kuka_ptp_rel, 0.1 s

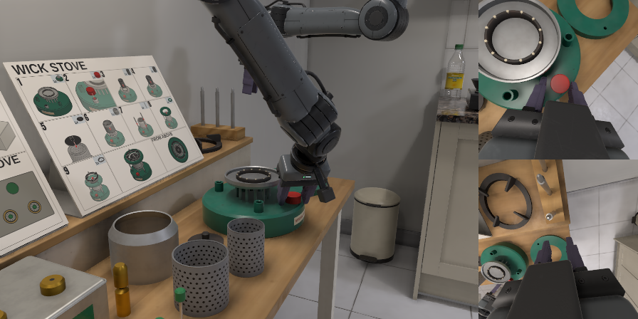R joints 2 -2 9 96 -2 -90 -10, 470 -291 259, 14 1 -99, 7 -100 0, 32. L joints 31 21 -133 81 31 -34 60, 187 32 70, 37 -44 -82, -77 -64 0, 45. Torso joints 746. Base. Camera -135 834 400, 48 -83 -27, -87 -50 0

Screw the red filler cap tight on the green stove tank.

L: PTP_REL {A1 -3.91, A2 -1.63, A3 2.77, A4 -1.83, A5 4.82, A6 -4.98, A7 2.07}
